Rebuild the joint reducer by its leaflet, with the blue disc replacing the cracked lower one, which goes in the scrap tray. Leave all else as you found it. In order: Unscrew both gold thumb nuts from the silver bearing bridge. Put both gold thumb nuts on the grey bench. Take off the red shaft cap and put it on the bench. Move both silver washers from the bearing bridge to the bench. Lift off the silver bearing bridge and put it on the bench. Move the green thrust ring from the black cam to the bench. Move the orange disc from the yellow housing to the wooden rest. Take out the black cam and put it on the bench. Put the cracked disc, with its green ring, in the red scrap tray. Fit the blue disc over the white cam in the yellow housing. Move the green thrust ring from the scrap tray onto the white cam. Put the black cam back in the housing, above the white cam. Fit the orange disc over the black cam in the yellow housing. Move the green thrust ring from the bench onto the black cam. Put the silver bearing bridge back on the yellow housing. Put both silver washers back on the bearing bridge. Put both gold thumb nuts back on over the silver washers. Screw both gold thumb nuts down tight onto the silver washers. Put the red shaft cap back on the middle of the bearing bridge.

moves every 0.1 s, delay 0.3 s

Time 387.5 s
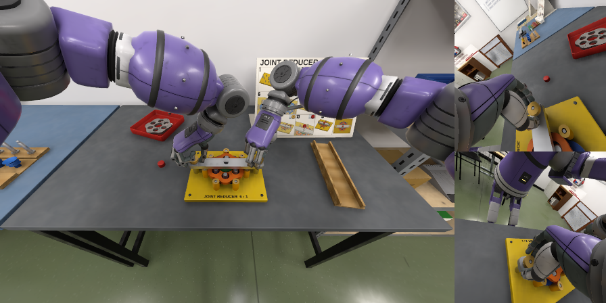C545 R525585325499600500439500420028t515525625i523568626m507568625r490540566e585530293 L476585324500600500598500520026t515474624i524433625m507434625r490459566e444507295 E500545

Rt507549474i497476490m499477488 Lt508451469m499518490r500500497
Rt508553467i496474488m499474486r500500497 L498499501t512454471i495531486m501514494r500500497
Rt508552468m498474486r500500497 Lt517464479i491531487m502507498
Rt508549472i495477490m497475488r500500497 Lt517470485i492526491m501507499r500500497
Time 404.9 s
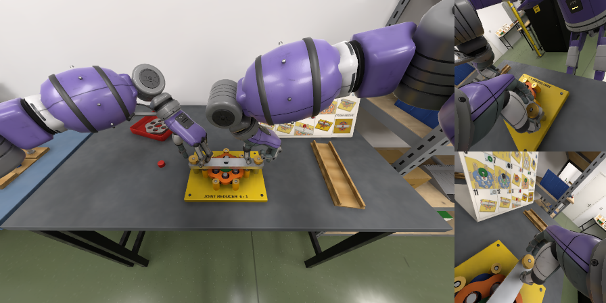C545 R525584326500600500597500525045t514517624i524577626m506577625r490540566e566510297 L476584325500600500410500543045t515483624i524423625m506423625r490460566e408536284 E500545

R500483500e498481494 L500484499
R500486500 L500487499
L500493500
hold
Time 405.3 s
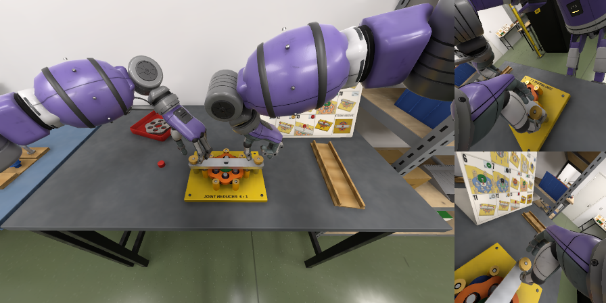C545 R525579326500600500597500525045t514517624i524577626m506577625r490540566e565504295 L476579326500600500410500543045t515483624i524423625m506423625r490460566e408534284 E500545

hold
hold
hold
R502499500500497500500 L498500501501497500500
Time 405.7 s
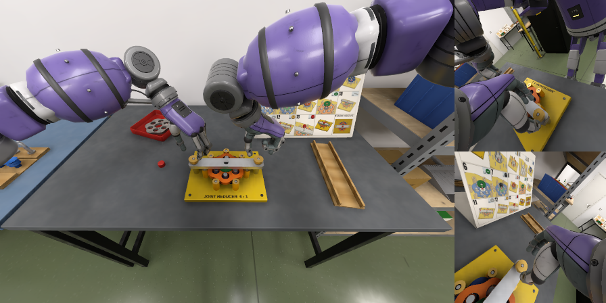C545 R525576326500600500597500525045t514517624i524577626m506577625r490540566e565503295 L476576325500600500410500543045t515483624i524423625m506423625r490460566e408533284 E500545

R504499501500492500500 L495500502501493500500
R508499501500484500500 L490500503500487500500
R513499501500477500500 L486501504500481500500
R515499502500473500500 L482501505500476500500
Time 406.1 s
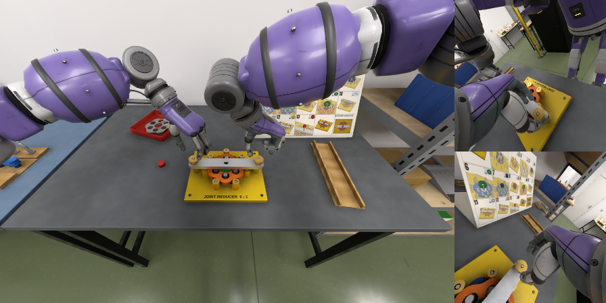C545 R526576326500600500595500531045t514517624i524577626m506577625r490540566e567502294 L475576326500600501408500538045t515483624i524423625m506423625r490460566e407533283 E500545

R516500502500471500500e533495485 L479502506500472500500
R516500502500470500500e535495482 L478502506500472500500
R517499502500470501500e538498479 L478503506500472500500
R516499502500470501500e542510479 L479506506500472500500
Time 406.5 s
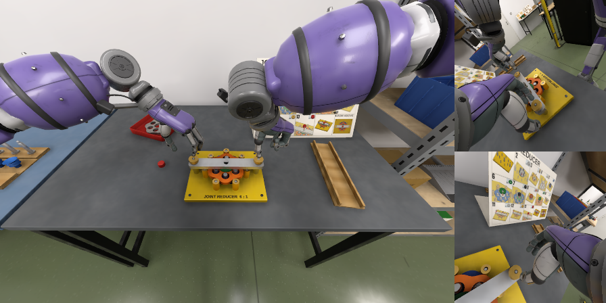C545 R532575327501600500577500564045t514517624i524577626m506577625r490540566e579501290 L468577328500600500400500505045t515483624i524423625m506423625r490460566e398533276 E500545

R516499502500469500500e545519477 L478510507500470500500
R517500502501468500500e542519473 L478513507501470499500
R518500502500468500500e540516469 L478514507501472500500
R517499502500468500500e538522468 L477516507500472500500
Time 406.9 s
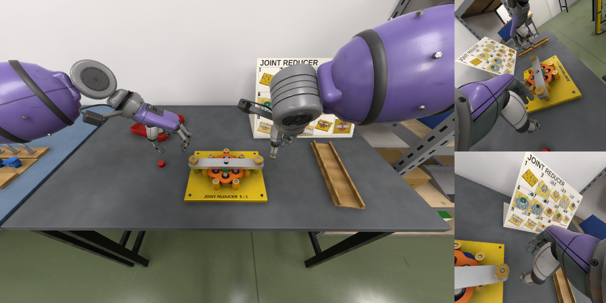C545 R539575328500600500541500591045t514517624i524577626m506577625r490540566e596504281 L458579331499600500407499463045t515483624i524423625m506423625r490460566e390533266 E500545

R516500503500469500500 L479518507500471500500
R517500503500470500500 L482517506500474500500
R517499503500470501500 L485513505501479500500
R516499503500470501500 L489510503500485500500e498499496
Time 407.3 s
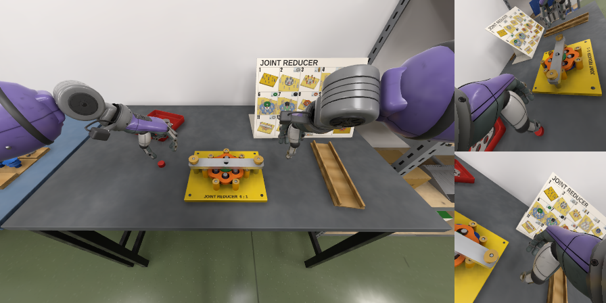C545 R546575329501600500494500600045t514517624i524577626m507577625r490540566e612512268 L449586334500600500431500428045t515483624i524423625m506423625r490460566e386533259 E500545

R515499502500470500500 L493507502500491500500
R515500502500472500500 L496504502
R514500503500475500500 L498502501500499500500
R510500502501482500500
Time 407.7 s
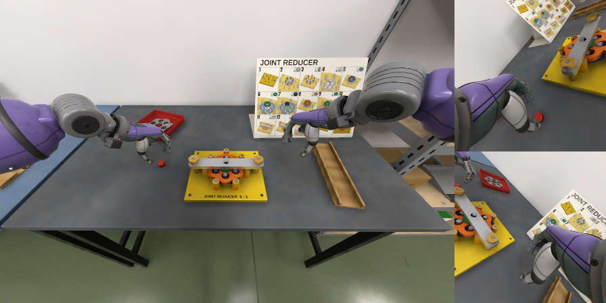C545 R552575331500600500451500587045t514517624i524577626m507577625r490540566e619517259 L444591335500600501450500413045t515483624i524423625m506423625r490460566e385534257 E500545

R505500501501489500500
R502500501
hold
R500500500
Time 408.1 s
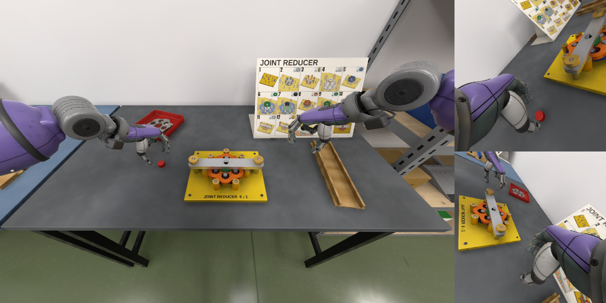C545 R557575331499600501430499571045t514517624i524577626m506577625r490540566e621519257 L443591335500600501451500413045t515483624i524423625m506423625r490460566e385534256 E500545

hold
hold
L500505500
L501510500
L501516500
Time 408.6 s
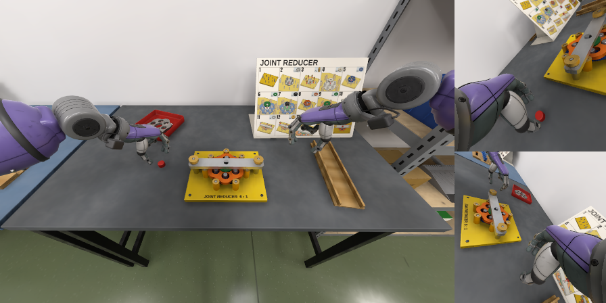C545 R557575332500600501429499570045t514517624i524577626m506577625r490540566e621519257 L443591335500600501451500413045t515483624i524423625m506423625r490460566e385534256 E500545

L501519500
L500517500
L500511500
L500506500
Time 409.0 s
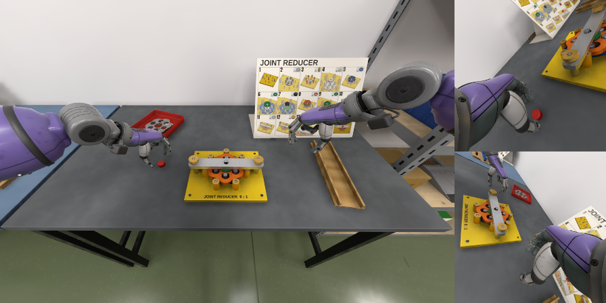C545 R557575332500600501429499570045t514517624i524577626m506577625r490540566e621519257 L444597335500600500451500413045t515483624i524423625m506423625r490460566e385536257 E500545

L500504500
hold
hold
hold
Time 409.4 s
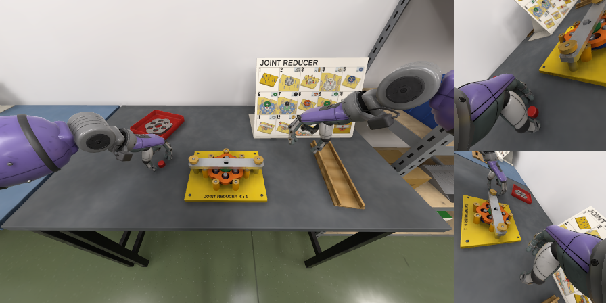C545 R557575332500600501429499570045t514517624i524577626m506577625r490540566e621519257 L444601336500600501451500413045t515483624i524423625m506423625r490460566e385537257 E500545

Lt500494500i500506500m500505500
Lt500488500i500511500m500511500
Lt500488500i500512500m500512500
Lt500489500m500511500
Lt501494499i499504499m500503499r500500499
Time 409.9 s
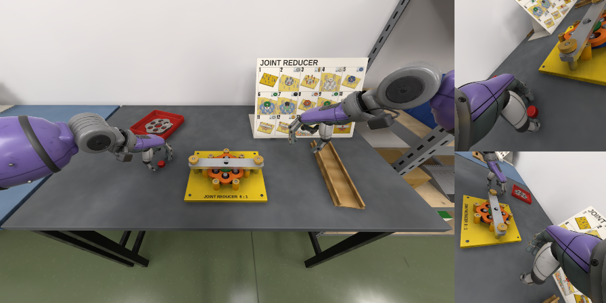C545 R557575332500600501429499570045t514517624i524577626m506577625r490540566e621519257 L444601336500600501451500413035t515478624i524428626m506428625r490460566e385537257 E500545

Lt500501500i500502500m500501500r500500501
Lt500495498i500503499m500504498r500499500
Lt501485495i499508498m500510497r500499498
Lt501480494i499509497m500510496r500500497
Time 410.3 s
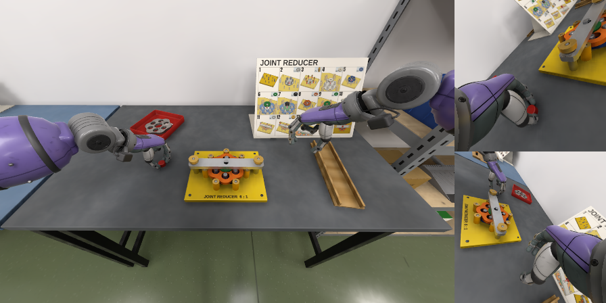C545 R557575332500600501429499570045t514517624i524577626m506577625r490540566e621519257 L444601336500600501451500413020t515470624i523436625m506435625r490460566e385537257 E500545

Lt501482494r500500497
Lr500500497
Lr500500497
L500499500r500500497
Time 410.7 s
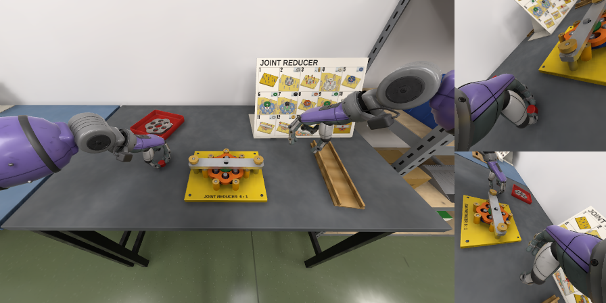C545 R557575332500600501429499570045t514517624i524577626m506577625r490540566e621519257 L444601336500600501451500413016t516468624i524438625m506437625r490459563e385537257 E500545

hold
L500497500m500510496r500499497
L500496500
L500495500
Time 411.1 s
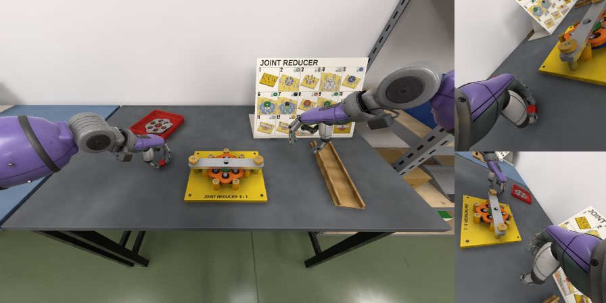C545 R557575332500600501429499570045t514517624i524577626m506577625r490540566e621519257 L444601336500600501451500413016t516468624i524438625m506437625r490459560e385537257 E500545

L499495500r500499498
L499491500
L499485499
L500482499
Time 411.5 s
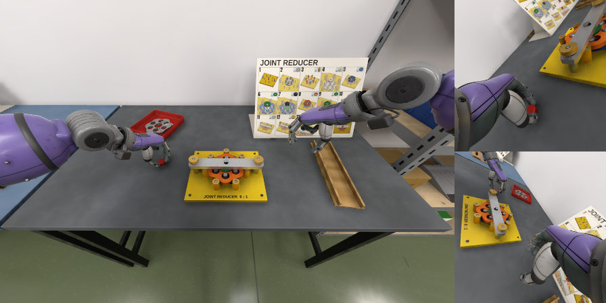C545 R557575332500600501429499570045t514517624i524577626m506577625r490540566e621519257 L443599335500600501451500413016t516468624i524438625m507437625r490458557e385537257 E500545

L500484500
L500489500
hold
hold
